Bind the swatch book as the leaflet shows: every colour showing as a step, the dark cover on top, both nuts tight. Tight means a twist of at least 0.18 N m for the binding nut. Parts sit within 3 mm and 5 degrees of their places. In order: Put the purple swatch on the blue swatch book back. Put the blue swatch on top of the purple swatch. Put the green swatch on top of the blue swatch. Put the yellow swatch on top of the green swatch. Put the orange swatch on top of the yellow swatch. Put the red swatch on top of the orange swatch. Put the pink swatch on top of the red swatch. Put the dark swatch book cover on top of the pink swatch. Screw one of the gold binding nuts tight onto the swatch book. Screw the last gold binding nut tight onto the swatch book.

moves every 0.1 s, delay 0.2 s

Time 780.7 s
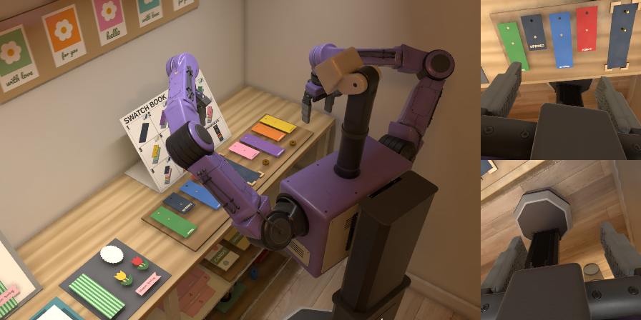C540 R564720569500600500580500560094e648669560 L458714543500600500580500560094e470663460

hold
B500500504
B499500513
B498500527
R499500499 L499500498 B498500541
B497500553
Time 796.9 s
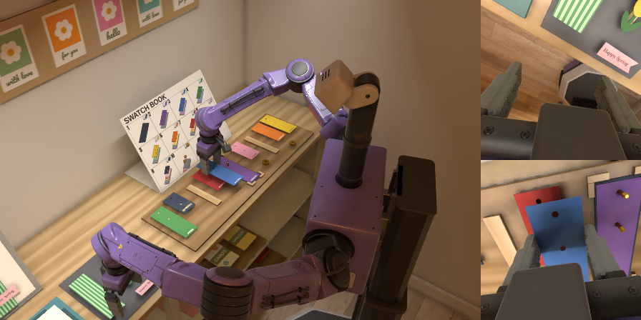C540 R475771564499600500559501581057e550690585 L426757419500600500529500596094e492682371

R522512527e524512512
R512511515
hold
hold
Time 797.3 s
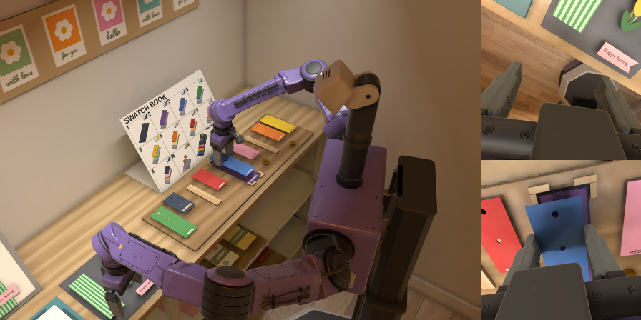C540 R485774577500600500559501581057e563694592 L426757419500600500529500596094e492682371

hold
hold
R501501500
R501502501500501500500
R501503501
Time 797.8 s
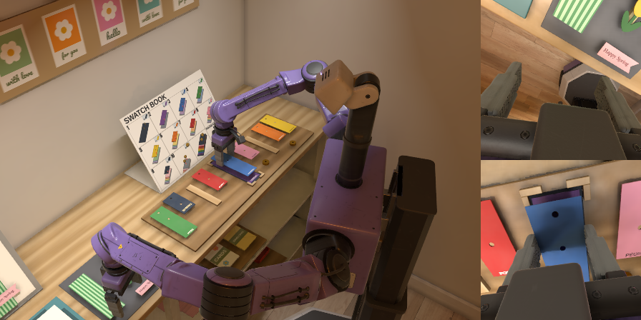C540 R485775578500600500559500581057e564695592 L426757419500600500529500596094e492682371

R501504501
R501506501
R501506500
R501505500
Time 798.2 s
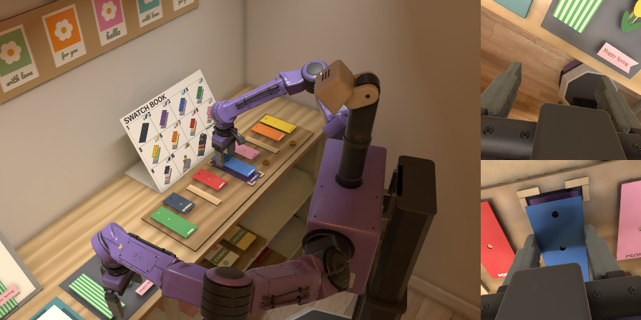C540 R486776578500600500560500580057e564695593 L426757419500600500529500596094e492682371

hold
R500501500
hold
hold
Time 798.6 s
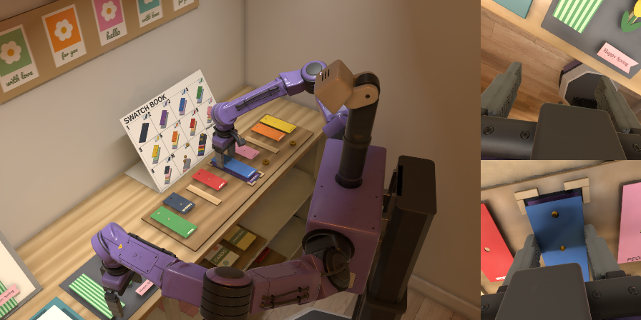C540 R486778578500600500560500580057e564696593 L426757419500600500529500596094e492682371

hold
R500505500
R500510499500500500514
R500510500500500500509
hold
R500501500
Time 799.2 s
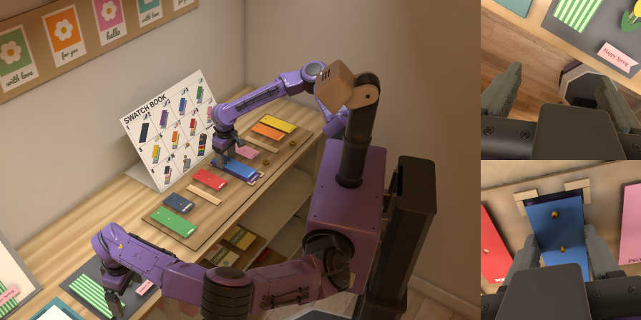C540 R486779578500600500560500580069e564696593 L426757419500600500529500596094e492682371

R500498500
R500490499
R499481498
R494475492
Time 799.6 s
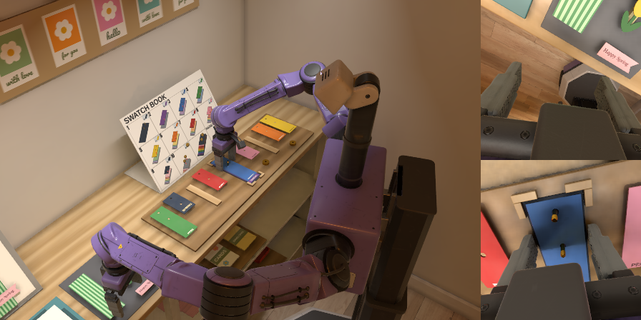C540 R486780578500600500560500580066e563696593 L426757419500600500529500596094e492682371

R489475483500500500503
R478482469e477487488
R470491457500500500495e464488482
R463497450e454490476
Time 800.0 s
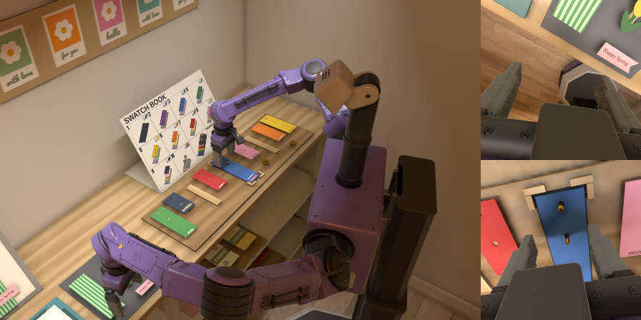C540 R484773576500600500560500580069e563693592 L426757419500600500529500596094e492682371

R461499447e451491471
R461500447e453494469
R463501446e455497467
R464501447e457500465
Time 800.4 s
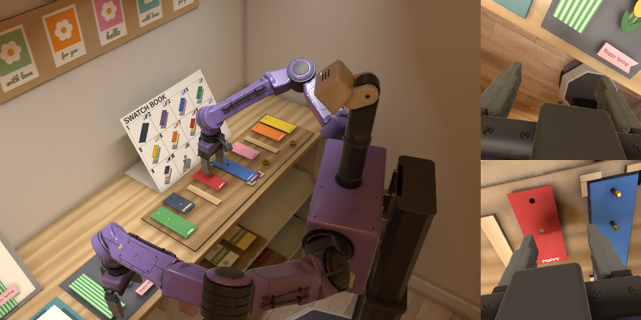C540 R475771563500600500560500580064e549689584 L426757419500600500529500596094e492682371

R464501448e459502463
R463501447e461505460
R463502446500499501500e462508457
R463501445e464510454
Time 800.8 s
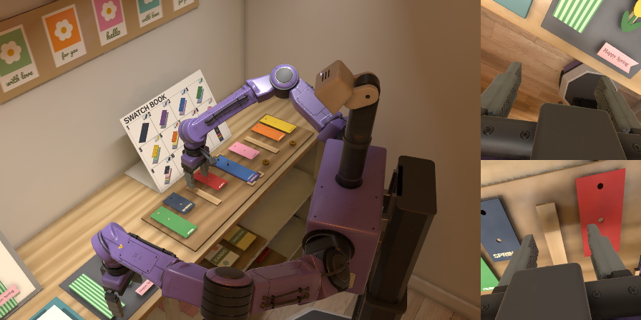C540 R460771543500600500560500580064e534689573 L426757419500600500529500596094e492682371

R463500446e467513452
R464501447e469517450
R466505451e473521450 L500500500
R474511463e480521460
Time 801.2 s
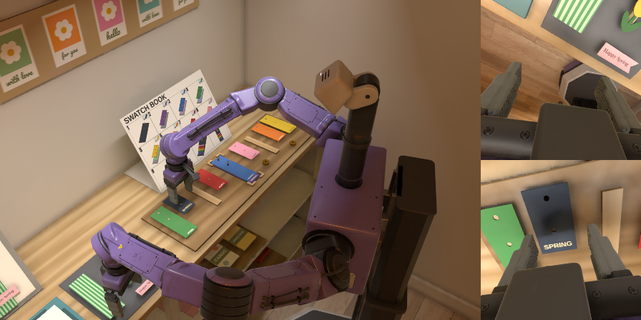C540 R448772525500600500559499581064e521692557 L426757419500600500529500596094e492682371

R483514476
R492511489
R497506497
hold
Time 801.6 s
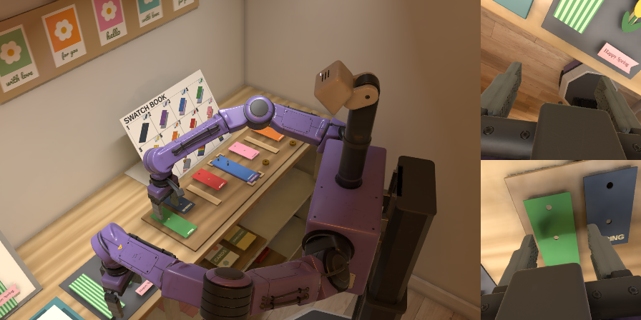C540 R438774511500600500559499581064e513699543 L426757419500600500529500596094e492682371

hold
hold
R501505499
R501509498
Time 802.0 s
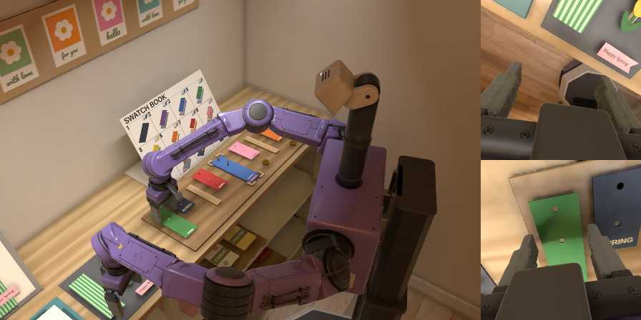C540 R437776510500600500559500581064e512700542 L426757419500600500529500596094e492682371

R502513498
R501512499
R501509499
R500505500499500500500
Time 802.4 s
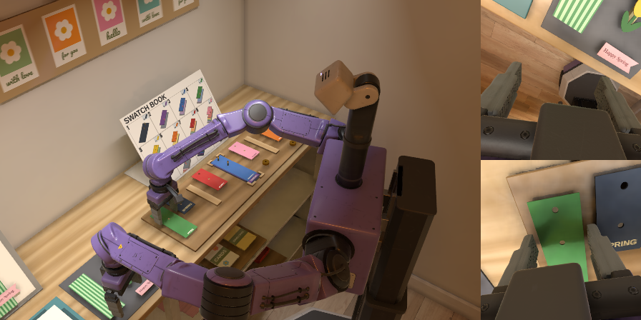C540 R438778510500600500559500581064e512701541 L426757419500600500529500596094e492682371

R500501500
R500500500500500500460
R500499500500500500460
R500500500500500500490
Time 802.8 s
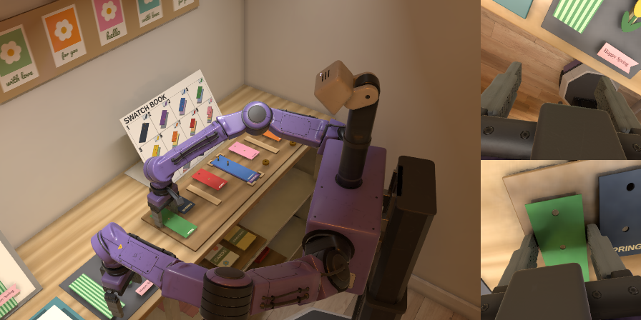C540 R438781510500600500559501581064e512702541 L426757419500600500529500596094e492682371

R500500500500500500490
R501498500500500500490
R501490500
R502481502
R506476509
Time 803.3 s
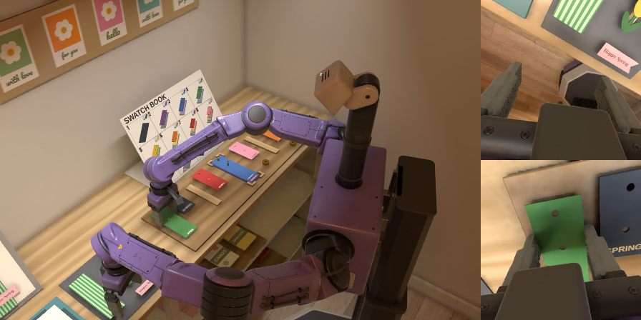C540 R438781510500600500559500581057e512702541 L426757419500600500529500596094e492682371

R512476519e511482523
R522485532e518481537
R530493543e524482546
R536498551e529483550
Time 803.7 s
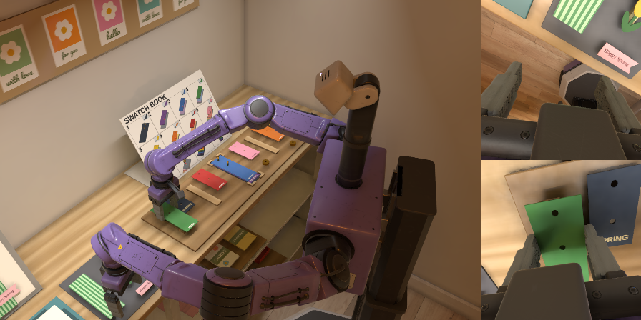C540 R439774512499600500559500581057e514697545 L426757419500600500529500596094e492682371

R538499554e533486550
R538499554e535489547
R538499554e537492544
R538499554e539494541
